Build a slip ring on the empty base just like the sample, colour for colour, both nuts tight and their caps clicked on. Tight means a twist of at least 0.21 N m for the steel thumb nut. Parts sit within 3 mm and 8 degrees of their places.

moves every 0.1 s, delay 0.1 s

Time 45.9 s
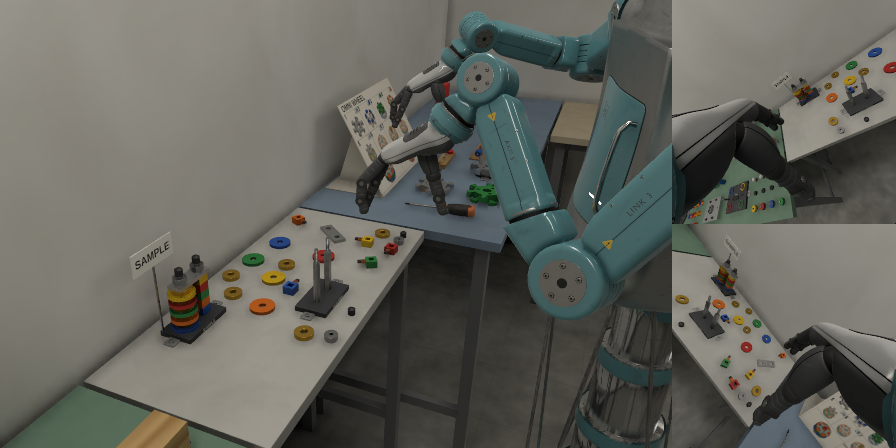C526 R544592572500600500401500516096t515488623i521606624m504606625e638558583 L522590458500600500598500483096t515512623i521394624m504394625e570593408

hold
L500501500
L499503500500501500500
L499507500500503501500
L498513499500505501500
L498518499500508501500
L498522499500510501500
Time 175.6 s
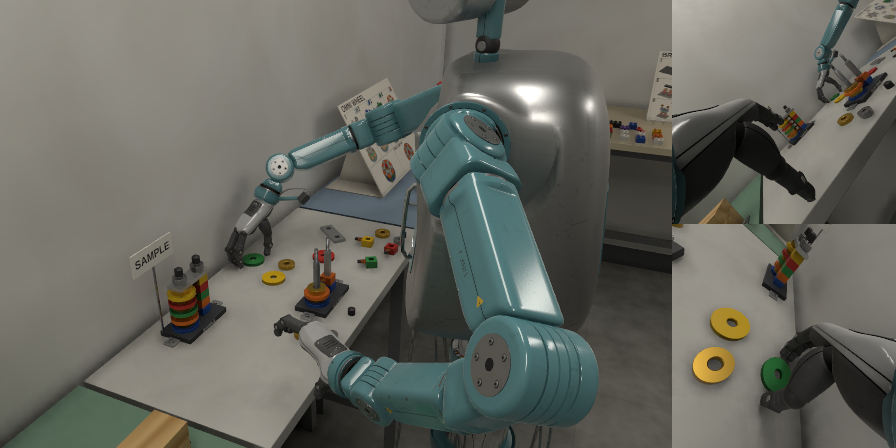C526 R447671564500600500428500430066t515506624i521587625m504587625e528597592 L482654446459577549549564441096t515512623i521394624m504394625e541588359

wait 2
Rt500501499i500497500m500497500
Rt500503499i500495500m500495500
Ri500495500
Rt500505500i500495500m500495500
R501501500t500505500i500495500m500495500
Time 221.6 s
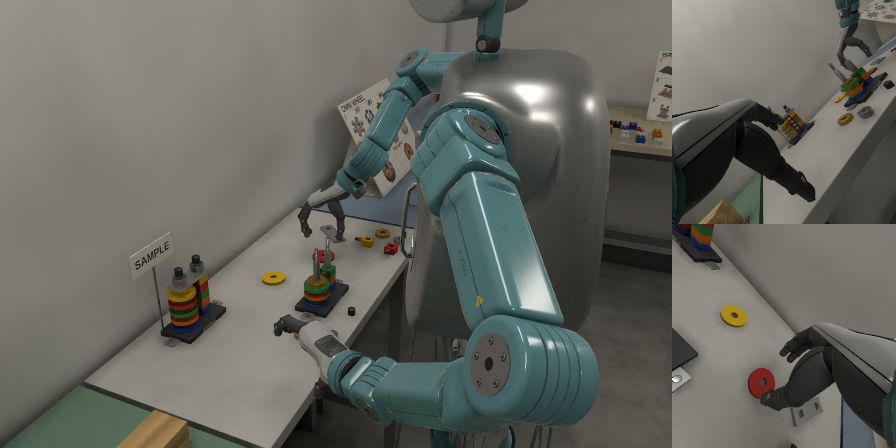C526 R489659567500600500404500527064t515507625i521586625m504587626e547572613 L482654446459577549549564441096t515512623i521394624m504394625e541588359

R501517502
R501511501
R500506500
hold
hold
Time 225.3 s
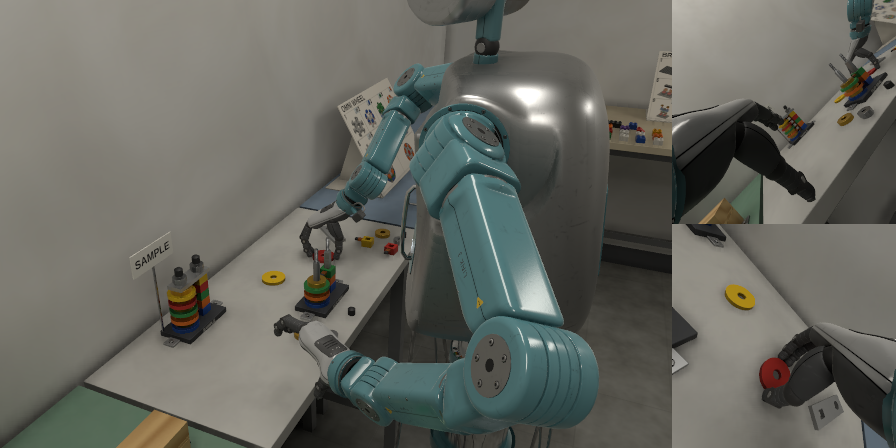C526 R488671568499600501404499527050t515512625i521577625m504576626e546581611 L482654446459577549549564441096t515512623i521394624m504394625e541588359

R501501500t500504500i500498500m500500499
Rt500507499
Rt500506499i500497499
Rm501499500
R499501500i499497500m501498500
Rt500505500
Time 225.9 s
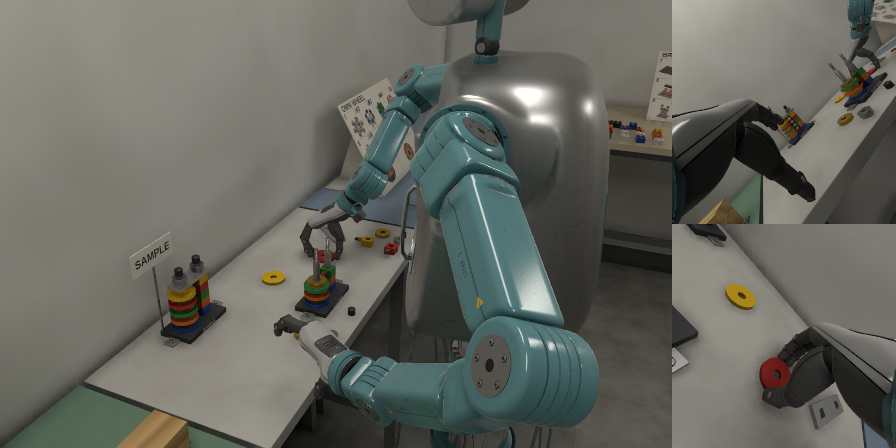C526 R488671568499600501404499527049t515512624i522576625m504576625e546582611 L482654446459577549549564441096t515512623i521394624m504394625e541588359

R500501500m500498500
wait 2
R500499500
R500497500
R499493500
R499489500
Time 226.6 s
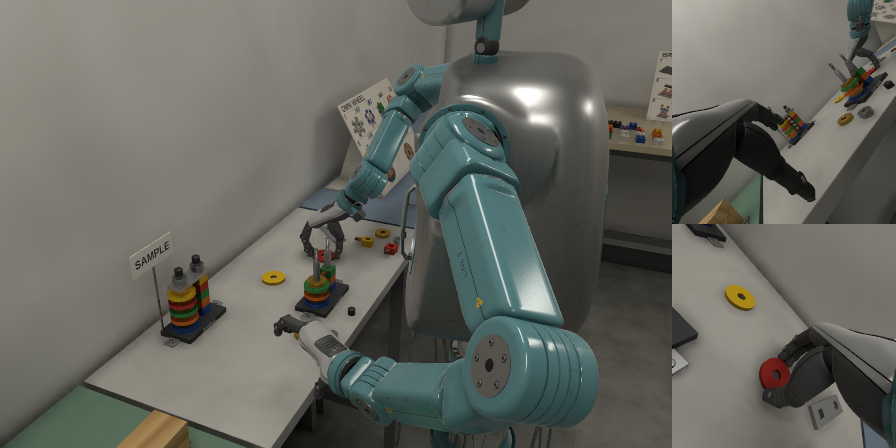C526 R488671568499600501404499527049t515512624i521576626m504575626e546581612 L482654446459577549549564441096t515512623i521394624m504394625e541588359

R500485499
R500483497
R499482495500499500500
R498481492
R498479489500498500500e494489500
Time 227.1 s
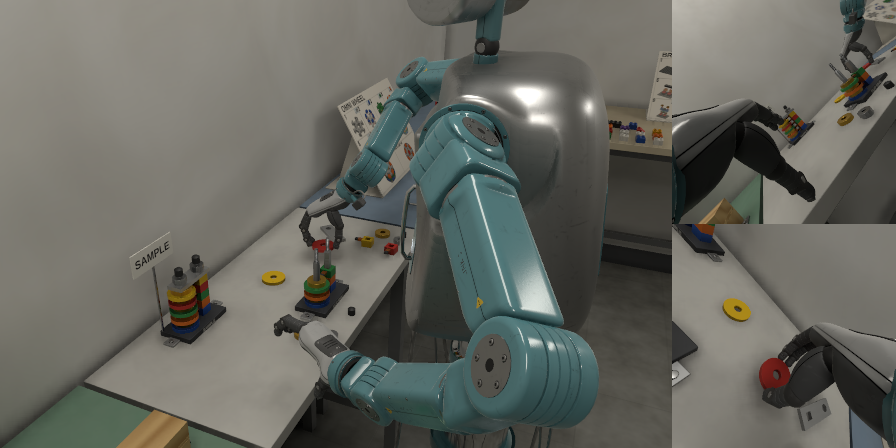C526 R488663567499600501403499526049t515512624i521576626m504575626e548578613 L482654446459577549549564441096t515512623i521394624m504394625e541588359

R497478485
R496478482500497499500
R496477480500497499500
R496477480500497500500
R495477481500497500500
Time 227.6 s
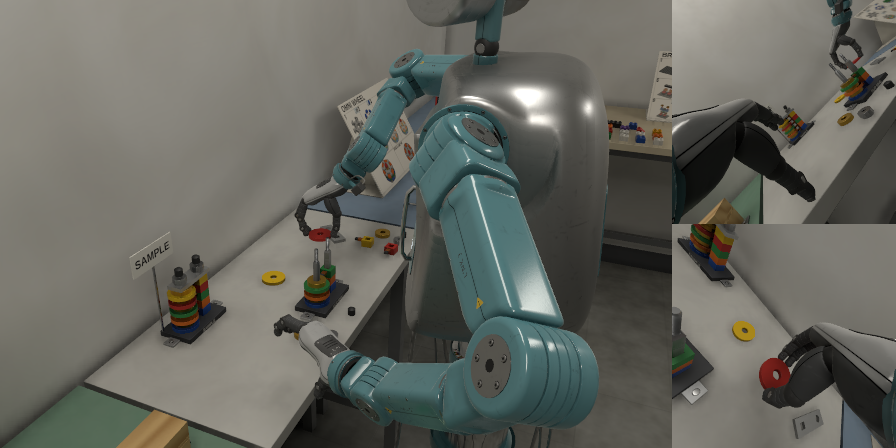C526 R486650558500600501402500522049t515512624i521576626m504575626e543573612 L482654446459577549549564441096t515512623i521394624m504394625e541589359

R495477481500497500500e485487494
R495477480
R495478480500498500500
R495478478500497500500
R497481476500496500500
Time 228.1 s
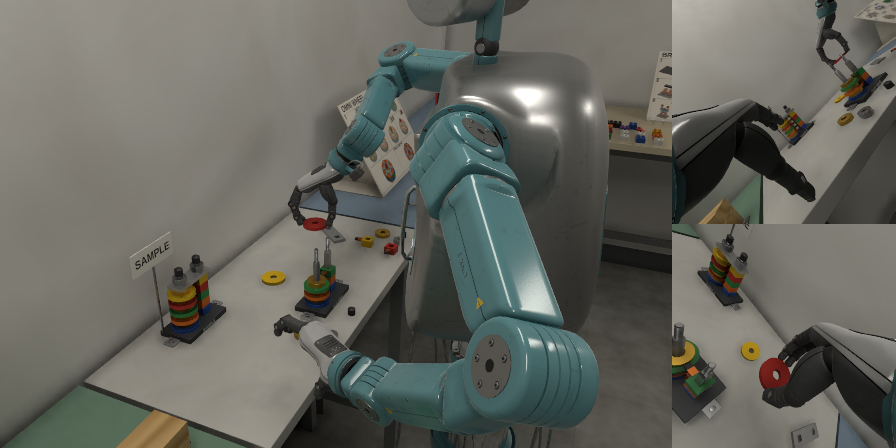C526 R484639548499600501401499517049t515512624i521576626m504575626e535567609 L482654446459577549549564441096t515512623i521394624m504394625e541589359

R500485474500496500500
R501491472500496500500e479495484
R501495471500496500500
R502498473500497500500
R503501475499497500500
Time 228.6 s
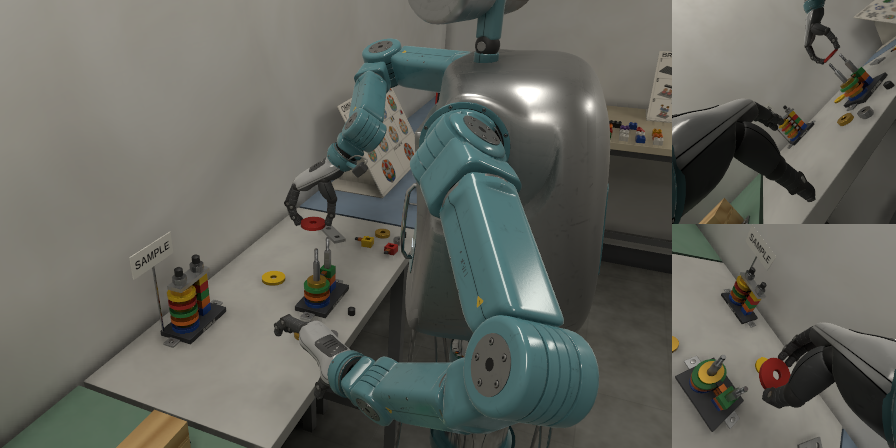C526 R484633534499600501401499510049t515512624i521576626m504575626e525565601 L482654446459577549549564441096t515512623i521394624m504394625e541588359

R503501477499497500500
R502501479500497500500e484502484
R502501481
R502502483500498500500
R501501485
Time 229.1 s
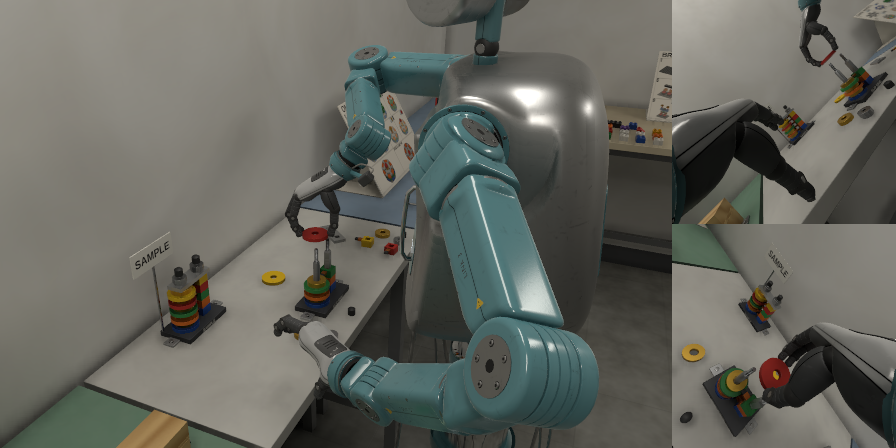C526 R485633522499600501400499506049t515512624i521576626m504575626e516567592 L482654446459577549549564441096t515512623i521394624m504394625e541589359

R501501486500498500500
R500501489
R500502492
R500502495
R500503497500499500500
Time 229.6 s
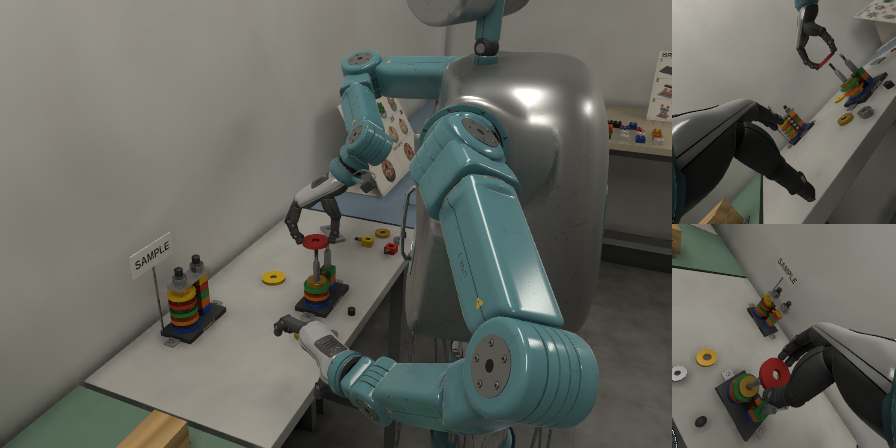C526 R485634516499600501400499504049t515512624i521576626m504575626e513569587 L482654446459577549549564441096t515512623i521394624m504394625e541589359

hold
hold
hold
R501500500
R501501500499500501500
R502502499
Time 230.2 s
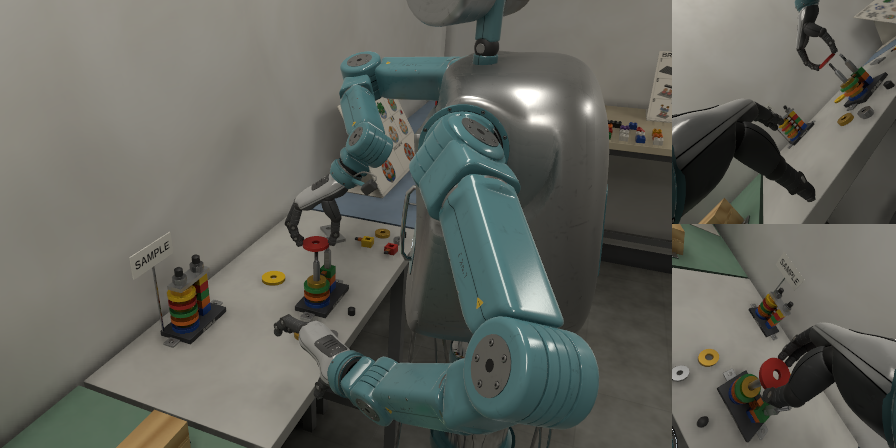C526 R485635516499600500400499503049t515512624i521576626m504575626e512569587 L482654446459577549549564441096t515512623i521394624m504394625e541589359

R502503499
R501504499
R500505500500500501500e500501499
R500505500
R500506500
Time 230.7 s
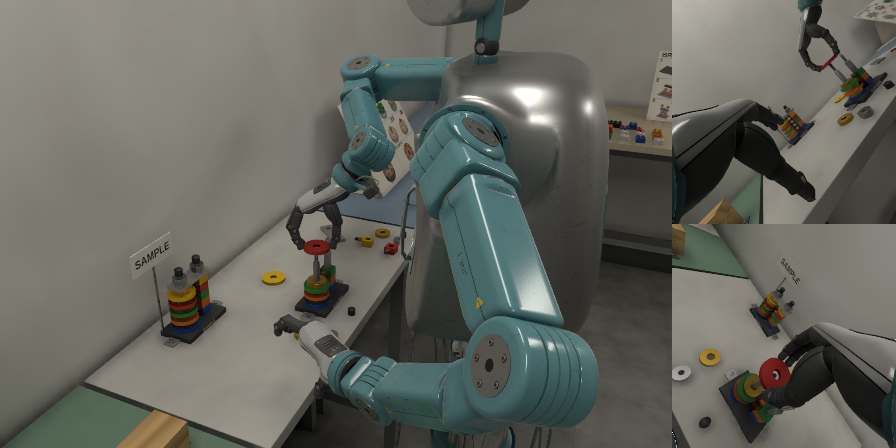C526 R486637516498600500400498503049t515512624i521576626m504575626e512571586 L482654446459577549549564441096t515512623i521394624m504394625e541588359

R500506499
R500506499
R500506500
R499506500
R499506500
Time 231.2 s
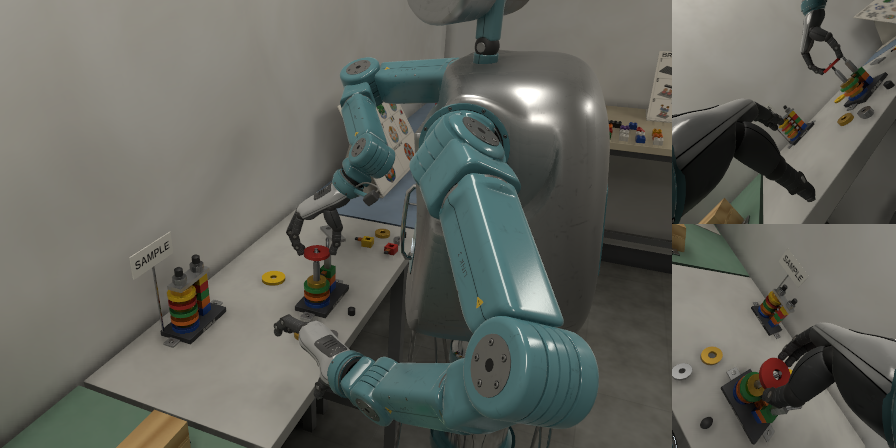C526 R486640515498600500400498503049t515512624i521576626m504575626e512573586 L482654446459577549549564441096t515512623i521394624m504394625e541588359

R499506499
R500505500
R500505500
R500505500
R500506500
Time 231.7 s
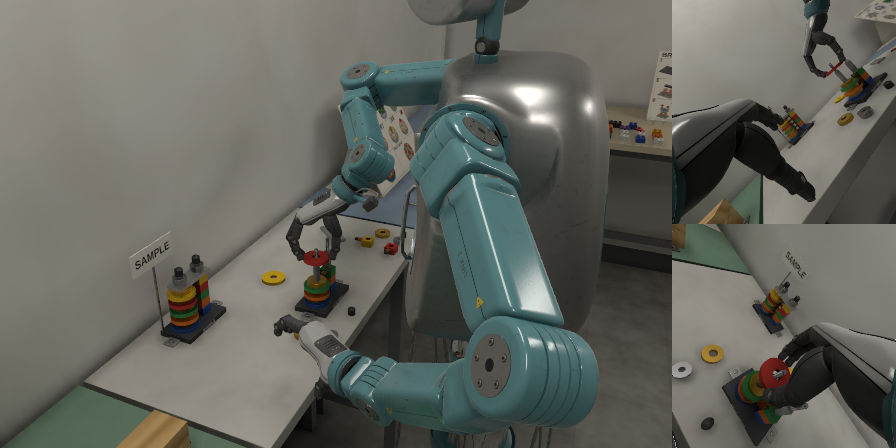C526 R486643515498600500400498503049t515512624i521576626m504575626e513575586 L482654446459577549549564441096t515512623i521394624m504394625e541588359

R501506500
R501506500
R500506500e499501499
R500507500
R500506500
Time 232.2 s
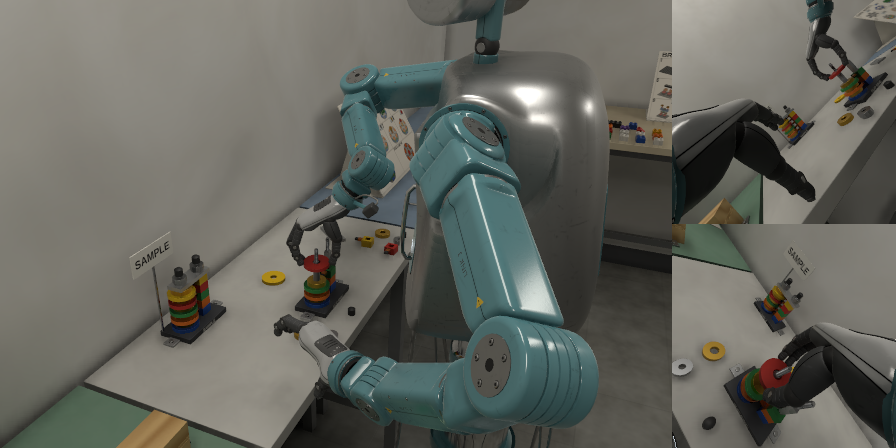C526 R486646516498600500400498503049t515513624i521576626m504576626e513577585 L482654446459577549549564441096t515512623i521394624m504394625e541588359

R500505500
R500505501
R500506501
R501506500
R501505499
